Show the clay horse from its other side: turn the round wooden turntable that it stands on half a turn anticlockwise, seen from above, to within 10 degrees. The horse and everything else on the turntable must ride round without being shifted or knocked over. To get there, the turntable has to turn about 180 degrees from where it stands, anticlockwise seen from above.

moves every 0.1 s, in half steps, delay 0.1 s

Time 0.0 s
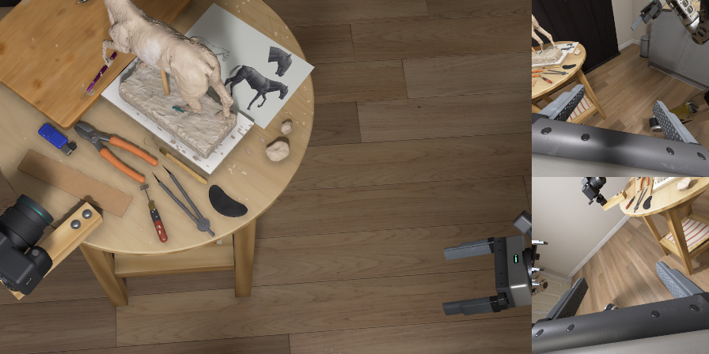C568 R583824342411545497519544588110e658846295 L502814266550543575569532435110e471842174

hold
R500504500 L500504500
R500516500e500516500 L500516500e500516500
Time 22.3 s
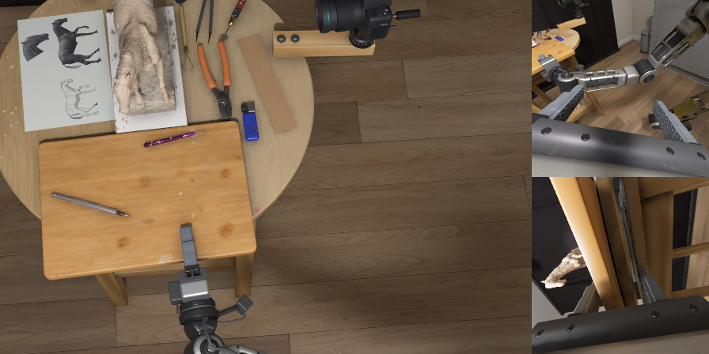C568 R476859373482500598500600500036e554876301 L502838266550543575569532435110e471866174

hold
hold
R507502504500496500500
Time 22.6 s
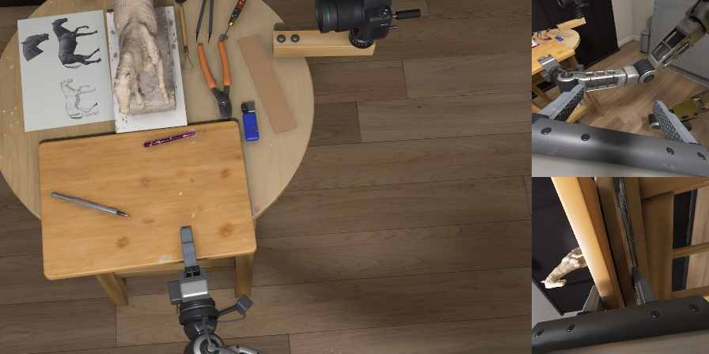C568 R476859373482500598500600500037e554876301 L502838266550543575569532435110e471866174

R519502506500492500500
R533502511500488500500
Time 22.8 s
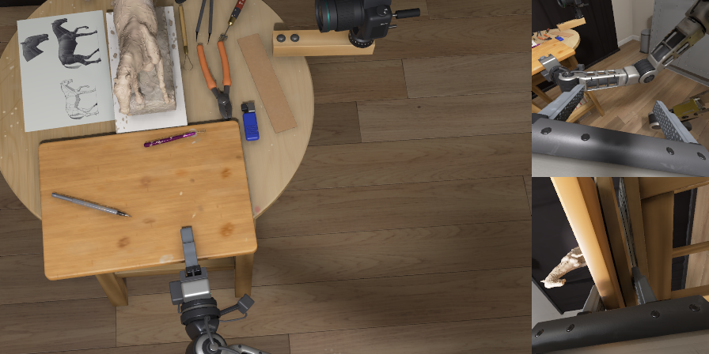C568 R478859373479500598500600500037e556878301 L502838266550543575569532435110e471866174

R541502516500484500500
R552502522500480500500
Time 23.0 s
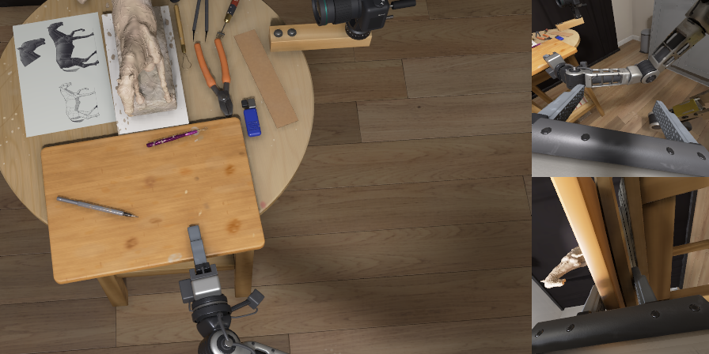C568 R482859375473500596500600500037e562882302 L502838266550543575569532435110e471866174

R558502528500476500500
R566502537500474500500
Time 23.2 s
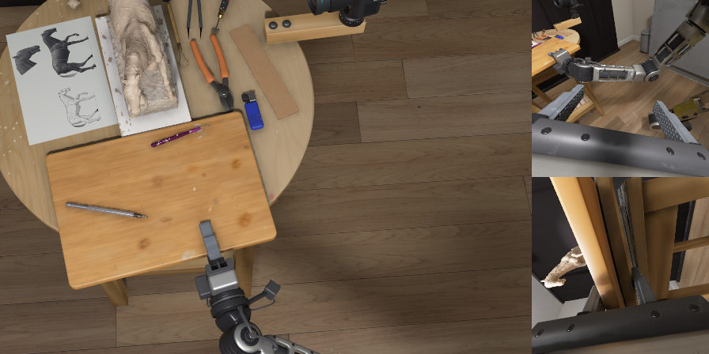C568 R488859377464500593500600500037e571886304 L502838265550543575569532435110e471866174

R571502545500470500500e610518550
R574502553500468500500e622502564
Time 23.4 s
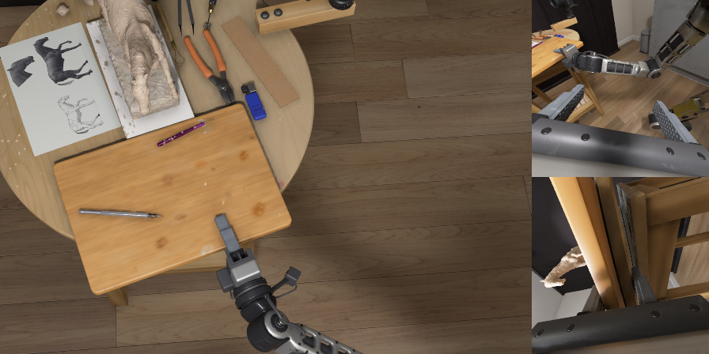C568 R493859380456500590500600500037e576887306 L502838265550543575569532435110e471866174

R572502556500466500500e626482571
R565502560500468500500e621464570
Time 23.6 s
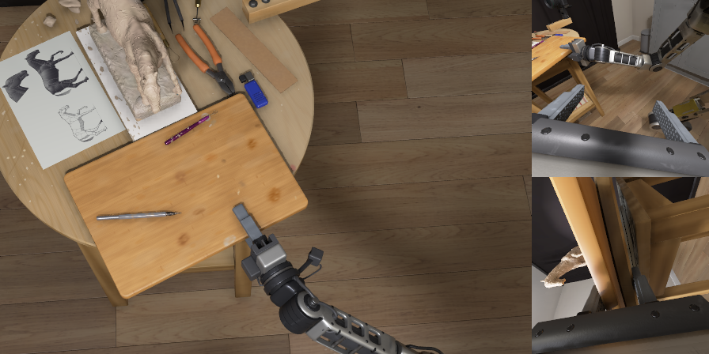C568 R503859387442500581500600500037e596887317 L502838265550543575569532435110e471866174

R560502561500470500500
R551502561500472500500
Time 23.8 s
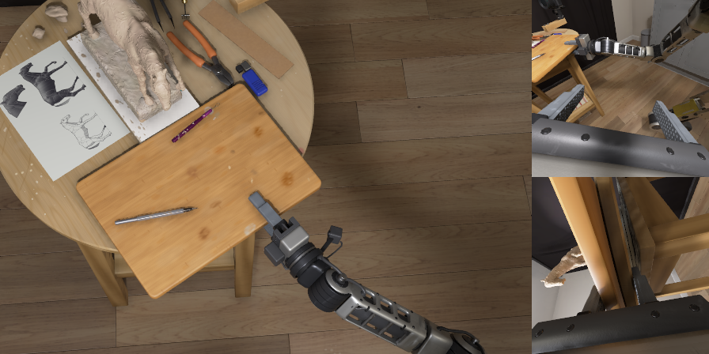C568 R507859391435500576500600500037e603884320 L502838265550543575569532435110e471866174

R544502557500476500500
R534502549500480500500
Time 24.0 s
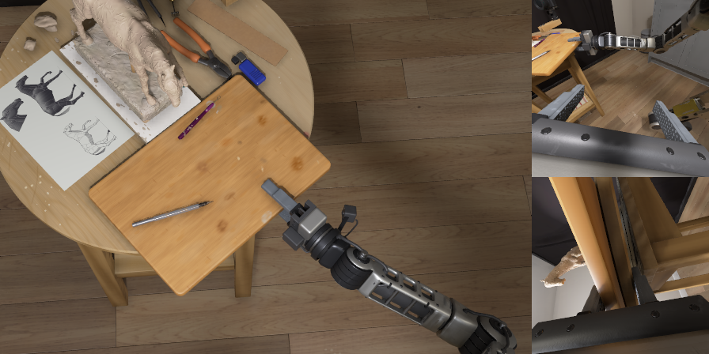C568 R513859397427500568500600500036e614877327 L502838265550543575569532435110e471866174

R527500542500484500500
R520500534500488500500
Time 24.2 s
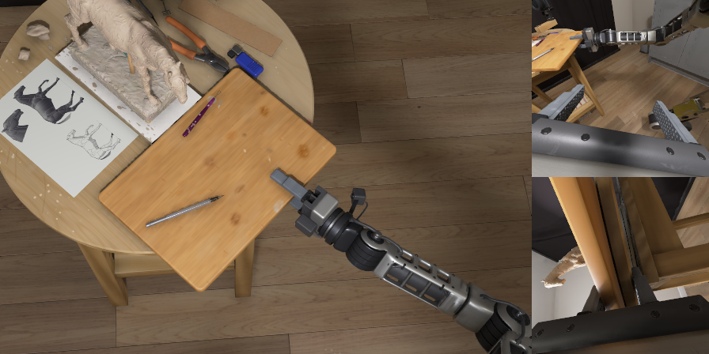C568 R517859403421500561500600500036e623867334 L502838266550543575569532435110e471866174

R513500526500492500500
R508500514500496500500
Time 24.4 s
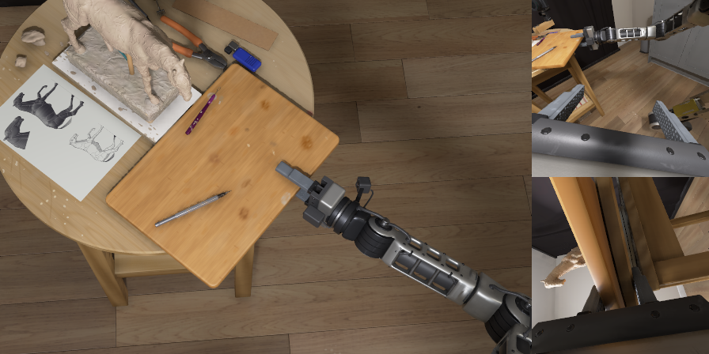C568 R518859405419500558500600500037e624865335 L502838266550543575569532435110e471866174

hold
hold
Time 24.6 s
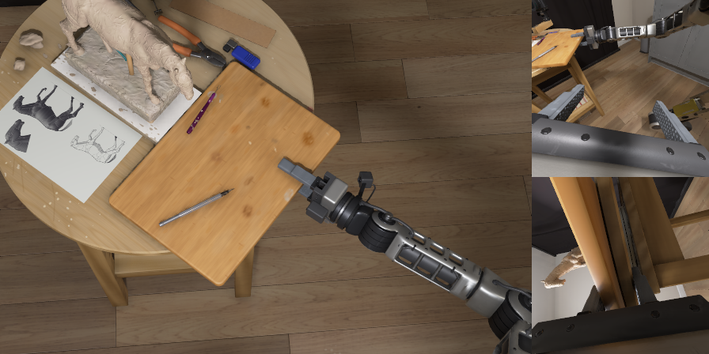C568 R519859406418500557500600500037e625862336 L502838266550543575569532435110e471866174

R500500500500500500540
R499500502500500500540
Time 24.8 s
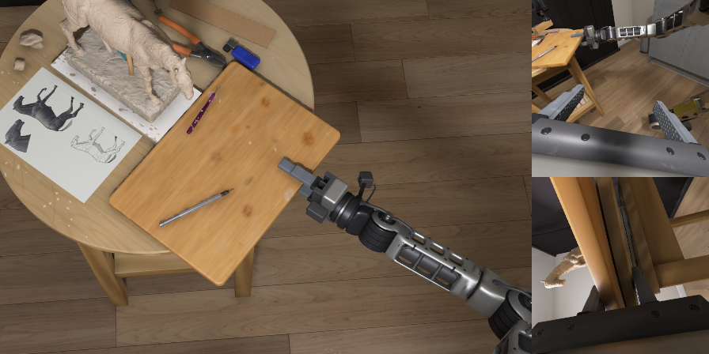C568 R519859406418500557500600500039e625862336 L502838266550543575569532435110e471866174

R501500503500502500540
R500502500500502500528
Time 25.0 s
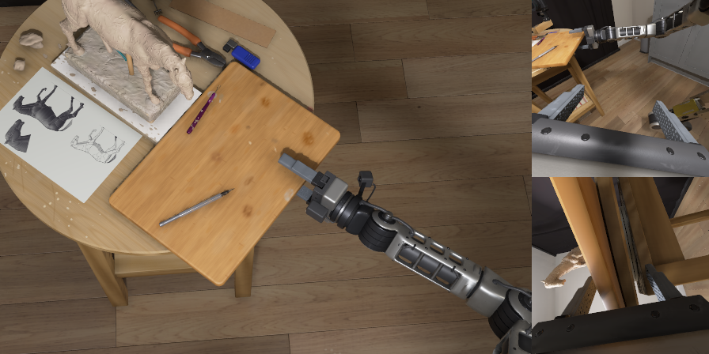C568 R519859406418500557500600500091e625862336 L502838266550543575569532435110e471866174

hold
hold
